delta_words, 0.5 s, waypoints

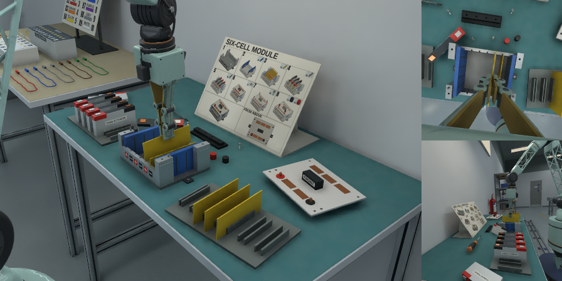R -122 548 1105, 4 100 4, 63 0 -78, 2. Camera 668, 0 46 89, 100 0 0

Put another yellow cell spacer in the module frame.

R down 11 tipnear 1 tipleft 1 close 2
